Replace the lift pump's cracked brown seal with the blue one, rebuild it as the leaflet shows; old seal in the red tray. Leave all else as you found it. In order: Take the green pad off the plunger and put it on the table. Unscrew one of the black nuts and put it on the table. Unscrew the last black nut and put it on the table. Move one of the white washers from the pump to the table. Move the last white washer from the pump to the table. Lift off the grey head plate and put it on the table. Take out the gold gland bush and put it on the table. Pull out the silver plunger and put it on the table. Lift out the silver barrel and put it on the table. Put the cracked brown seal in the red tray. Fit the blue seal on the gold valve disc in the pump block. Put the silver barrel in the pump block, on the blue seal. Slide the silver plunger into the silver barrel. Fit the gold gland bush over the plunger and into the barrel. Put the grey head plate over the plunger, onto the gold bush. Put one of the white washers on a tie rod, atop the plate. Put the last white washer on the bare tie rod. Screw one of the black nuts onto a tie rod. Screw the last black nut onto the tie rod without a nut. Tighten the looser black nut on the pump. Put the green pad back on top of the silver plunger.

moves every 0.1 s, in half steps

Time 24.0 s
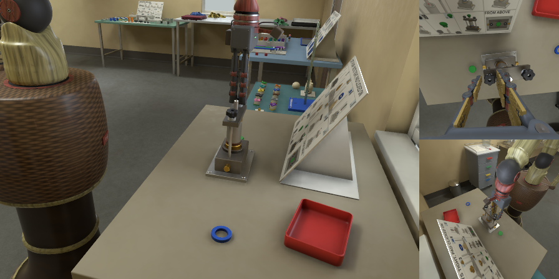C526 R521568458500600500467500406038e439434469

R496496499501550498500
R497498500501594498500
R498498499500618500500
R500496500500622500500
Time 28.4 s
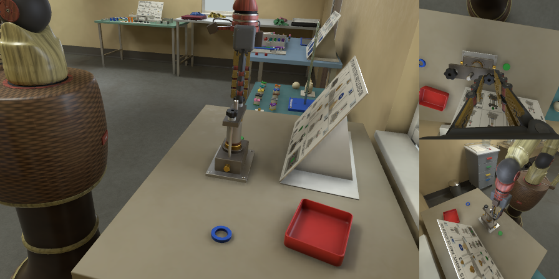C526 R521568459499600500496500600027e439434468

R501498498501376498500
R501498498501376498500
R502498501501378498500
R502496501501378498500
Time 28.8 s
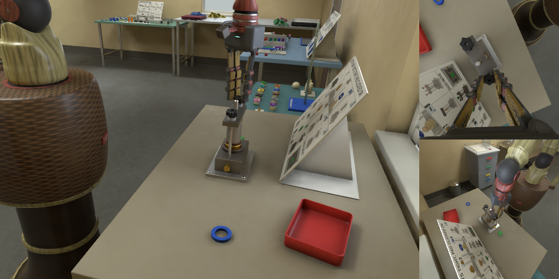C526 R521568459500600499419500559027e439434468

R502496501501376498500
R500496500501376498500
R500496500501378498500
R499496502500378500500
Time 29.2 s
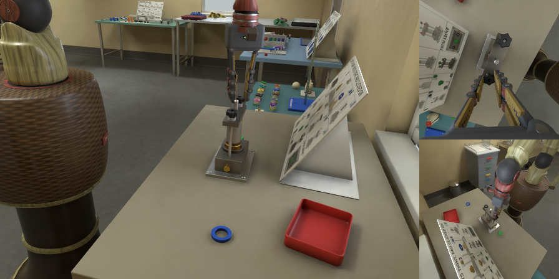C526 R521568458500600500403500474027e439434468

R499496502500376500500
R499496502501378498500
R498498503500392500500
R496498502500414500514
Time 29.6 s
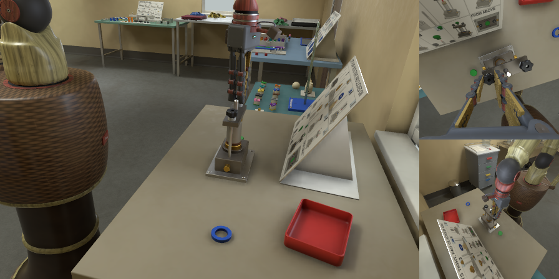C526 R521568458500600500453500411027e439434469

R496498502500448500511
hold
hold
hold
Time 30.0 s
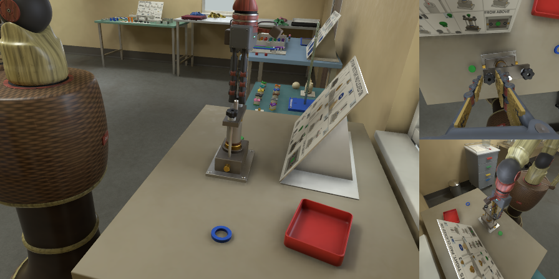C526 R521568458500600500467500405037e438433469

hold
hold
hold
R498496499501550498500
R498496499501600498500
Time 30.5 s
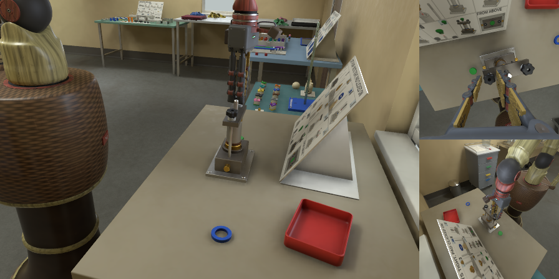C526 R521568458501600500446500416038e438433469

R498496499500622500500
R497496500502622501500
R499498502500622500500
R498498499500622500500
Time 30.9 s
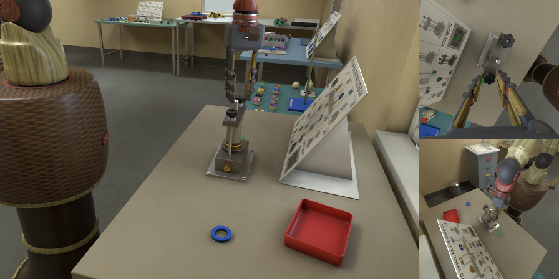C526 R521568459500600500401500489038e438433469

R498498499500622500500
R498496499500624500500
R497496500500624500500
R497496500500622500500
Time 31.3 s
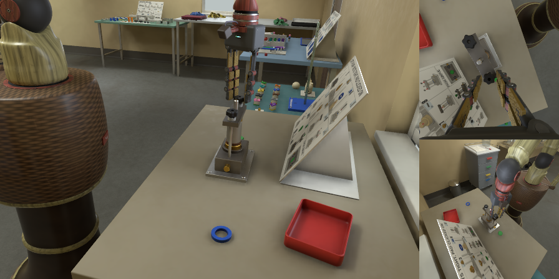C526 R521568459500600500430500571038e438434469

R497496500500622500500
R498496499500622500500
R498498499501622498500
R498498499501624498500
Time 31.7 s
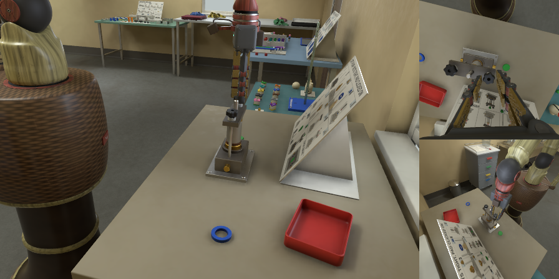C526 R521568459500600500511500599038e438434469

R497498500500624500500
R498496499500622500500
R498498499500622500500
R498496499501622498500
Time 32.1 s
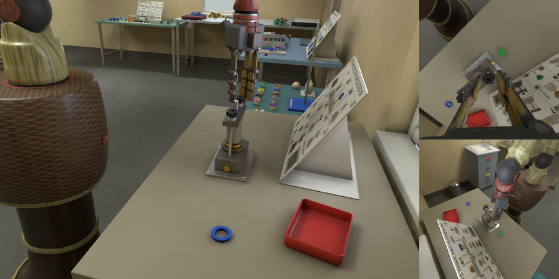C526 R522568458500600500585500553038e438434469

R497496500501622498500
R497496500502622501500
R497498500502624501500
R499498502500620500500
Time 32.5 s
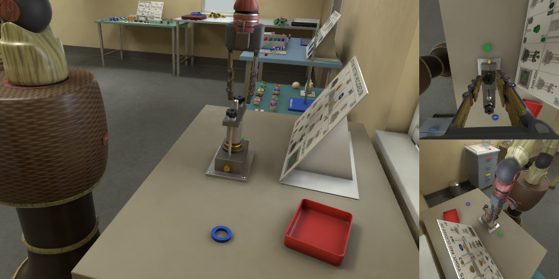C526 R522568458500600501594500467038e439434469

R497498500500606500500
R497496500500588500481
R497496498500552500500
Re513494500
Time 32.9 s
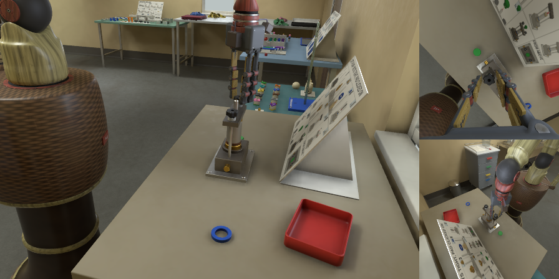C526 R521568458500600500565500424038e439434469

R498496499500502500500
hold
hold
hold
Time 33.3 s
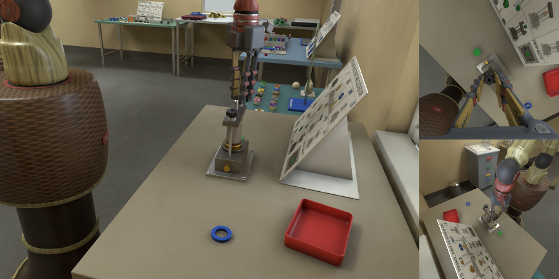C526 R521568458500600501565501424027e439433468

hold
hold
hold
R498496499500492497500
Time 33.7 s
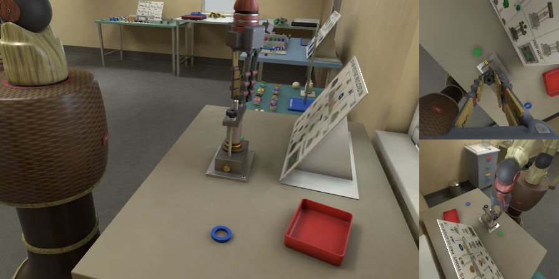C526 R521568458500600501566501425027e439433468

R498496499500450497500
R498496499500406500500
R498496499500382500500
R498496499500378500500
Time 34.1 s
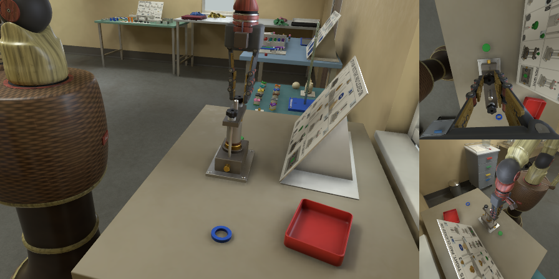C526 R521568458500600500598501482027e439433469

R500496497500376500500
R500496497501376498500
R500496497501378498500
R501496498500378500500
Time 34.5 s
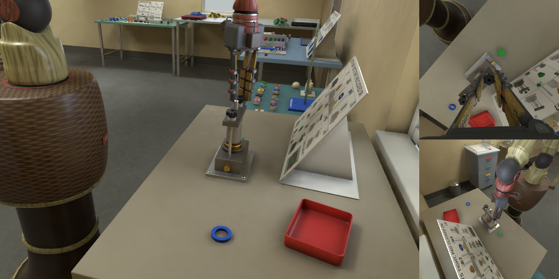C526 R521568459499600500576500566027e439433468

R501496498498376499500
R501496498501376498500
R501496498501378498500
R503496500500378497500
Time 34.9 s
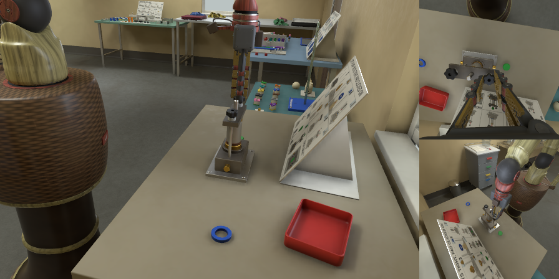C526 R521568459499600500496500600027e439433468

R502496501501376498500
R502496501501376498500
R502496501501378498500
R500498503501378498500
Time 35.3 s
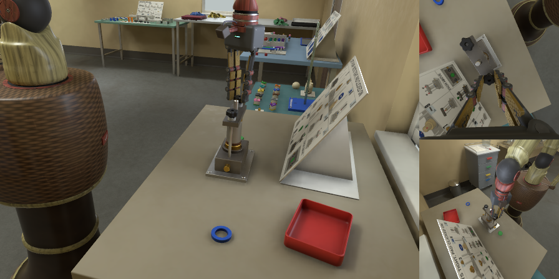C526 R521568458500600499420500559027e439433469

R500498503501376498500
R500498503501376498500
R500496503501376498500
R498496503501378498500
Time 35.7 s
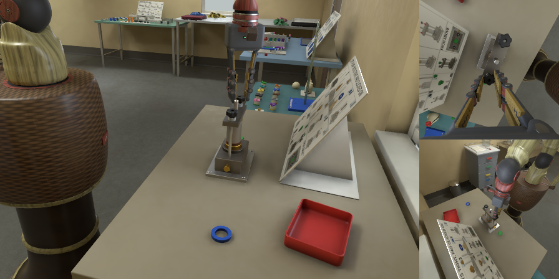C526 R521568458500600499404500474027e439433469

R498496503500378500500
R498496503500380500500
R498496503500392500500
R498496503500412500515
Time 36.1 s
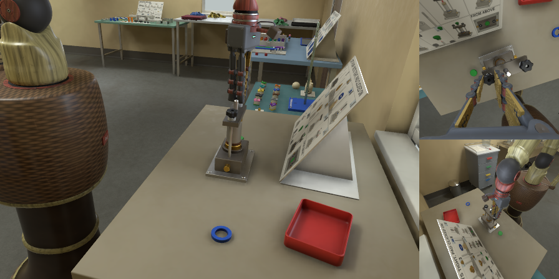C526 R521568458501600500453500412027e438433469

R496496502502448501511
Re513498500
R496496502500498500500
hold
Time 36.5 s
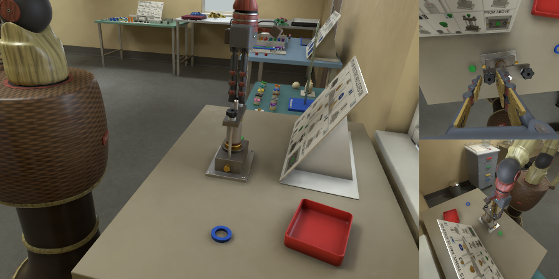C526 R521568458500600500467500406038e439433469

hold
R498498499500508500500
R498498499500550500500
R498496499501594498500
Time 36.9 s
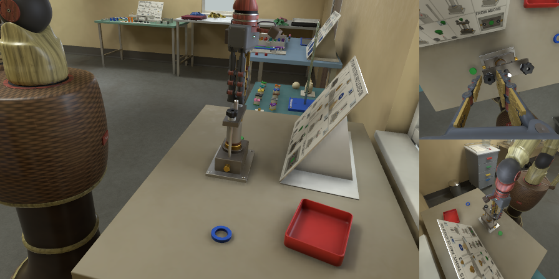C526 R521568458500600500446500416038e439433469

R498496499501618498500
R497496500500622500500
R497496500500622500500
R499496502500622500500
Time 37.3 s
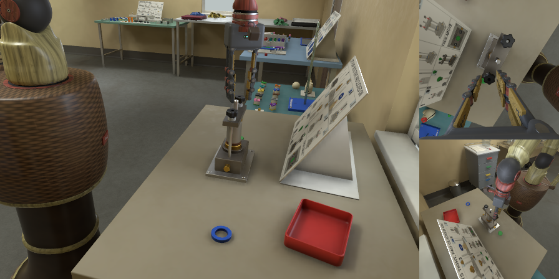C526 R521567459501600500401501489038e438433469

R497496500500624500500
R497496500500624500500
R498498499500622500500
R497498498502622501500
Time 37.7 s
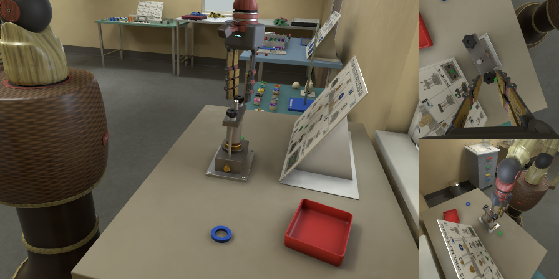C526 R521567459500600499429501571038e438433469

R497498498502622501500
R496496499500622500500
R497498500500622500500
R497498500500624500500
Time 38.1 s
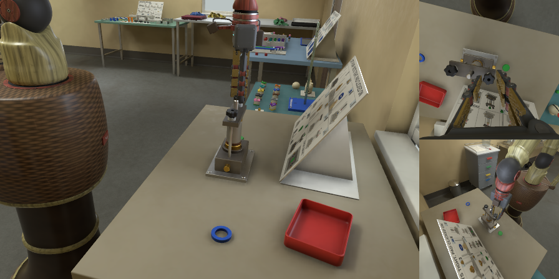C526 R521567459500600500511500599038e438433469

R500498500500624500500
R500496500500622500500
R497496500500622500500
R497496500500622500500
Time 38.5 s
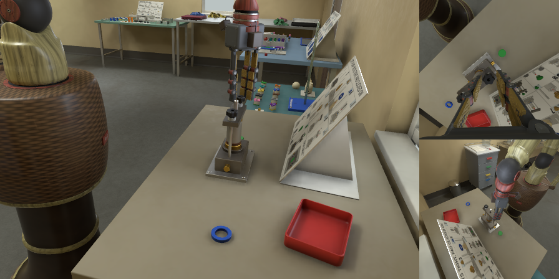C526 R522568459499600500585500553038e439433469

R497496500500622500500
R498498499500624500500
R498498499500624500500
R500498497500620500500
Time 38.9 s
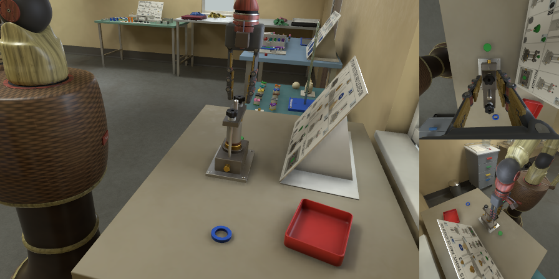C526 R522568458499600500594501467038e439433469

R498496499501606498500
R497496500498588499481
R497496500498552499500
hold
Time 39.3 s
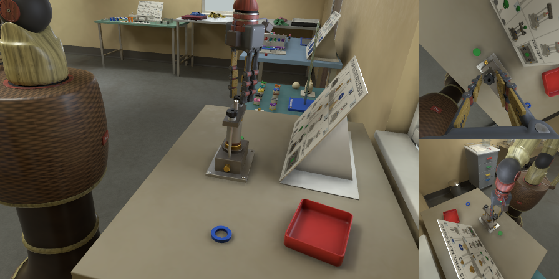C526 R521568458500600500565500424037e439433469

hold
hold
hold
hold
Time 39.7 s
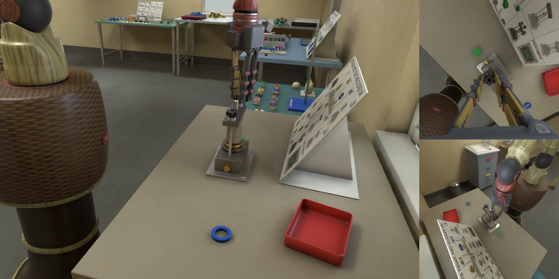C526 R521568458500600500565500424027e439433469

hold
hold
hold
R498496499500452500500
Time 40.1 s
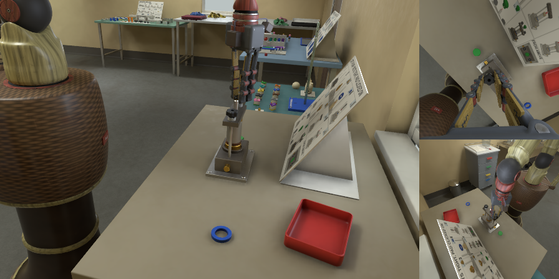C526 R521568458500600500568500426027e439433469

R497496498500402500490
R498496499500380500500
R498496499500378500500
R500496497500378500500
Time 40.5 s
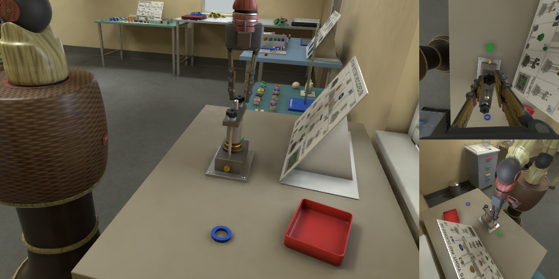C526 R521568458500600500600500504027e438433469

R500496497500378500500
R500496497500378500500
R500496497500378500500
R500496497500378500500
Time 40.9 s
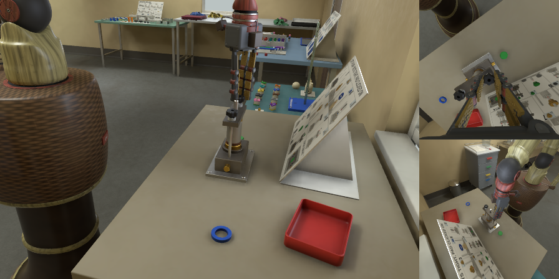C526 R521568459500600500561500580027e438433469

R501496498500378500500
R501496498500378500500
R501496498500378500500
R503498500500378500500
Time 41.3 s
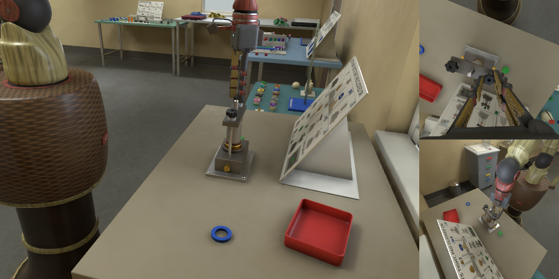C526 R521567459499600500477500597027e439433468

R502498501501378498500
R502498501501378498500
R502496501500378500500
R502496501501378498500
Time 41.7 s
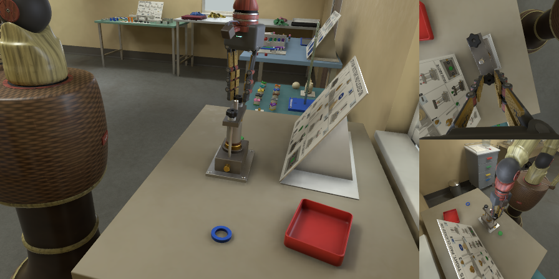C526 R521567458500600500410500543027e439434468

R500496503501382498500
R500496503501402498500
R499496502501428498500
R499492502501462498500
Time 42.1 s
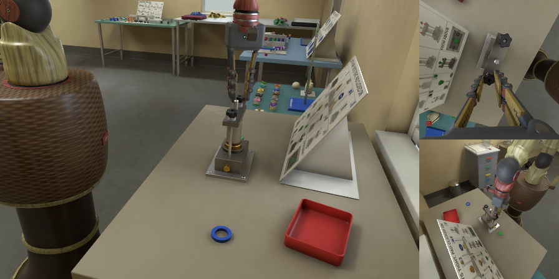C526 R521567458500600500402500481027e439433468

R499488502
R499490502500498500500
hold
R499496502e512496501
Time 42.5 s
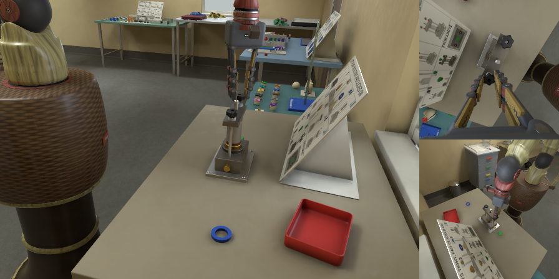C526 R521566458500600500402500479027e438433468

Re512500501
hold
R499494502
R500486503501504498500
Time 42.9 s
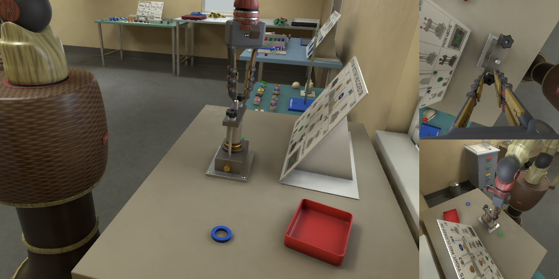C526 R521566458500600500402500479027e439432468

R505476506500510497500
R515472517498524499500
R525482527500542500500
R538510539502568501500
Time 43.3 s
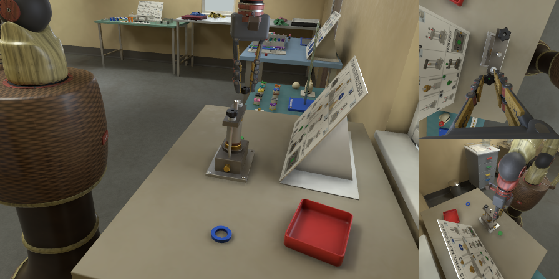C526 R525562463501600500400501502027e439432470

R546536546502588501500
R544552544500600500500
R539554538500606497500
R528554532500608497500
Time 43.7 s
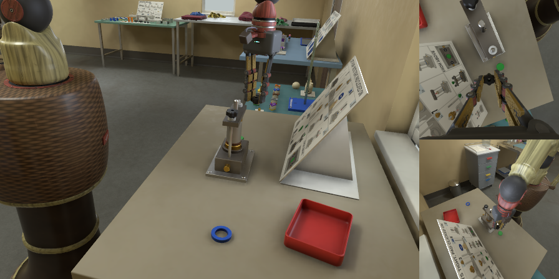C526 R535574472499600499428500569027e449440474

R524556528501608498500
R523562526501608498500
R524568524501608498500
R522572524501608498500
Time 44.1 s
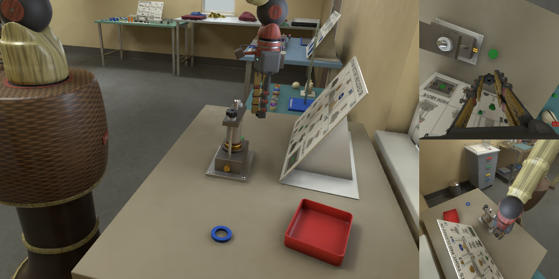C526 R541588478499600500498500600027e458450476

R519572525500606497500
R514570521500594497500
R514562518500576497500
R510550513501554498500
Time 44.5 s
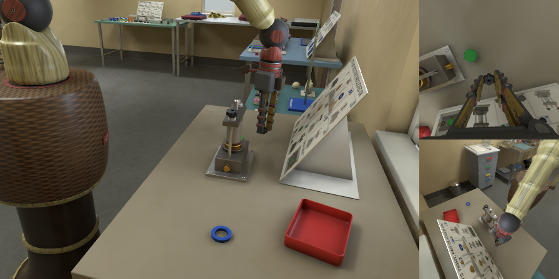C526 R545603482499600500557501582027e466461479

R508538506501536498500
R504526501501518498500
R500518497
R498510499
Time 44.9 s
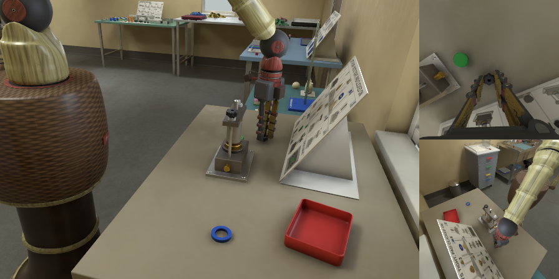C526 R546609483500600500566500575027e469466480

R498506499
R498502499
hold
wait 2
R497496500500500500515
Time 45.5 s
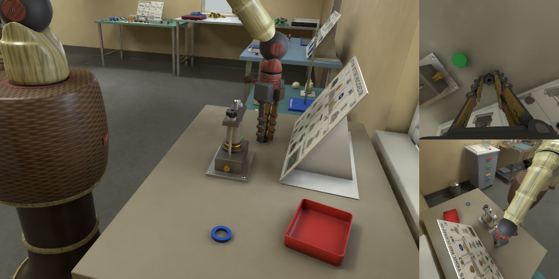C526 R546610483500600500566500575027e469467480

hold
R498498499
hold
hold
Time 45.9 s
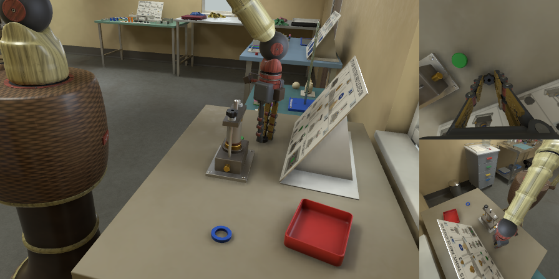C526 R546610483500600500566500575030e469467480

hold
hold
hold
R498488499
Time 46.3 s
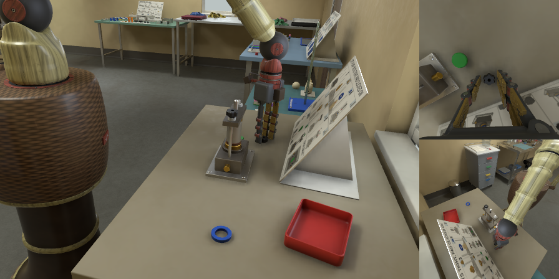C526 R546610483500600500566500575042e469467480

R498474499
R499462494500504500500
R500458487500512500500
R500446477500528500500
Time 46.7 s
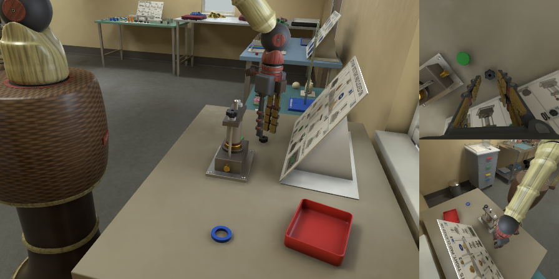C526 R546603481500600500571500571042e467463479

R498426463500544500500
R500410452500560500500
R493406444502574501500
R488410440502582501500
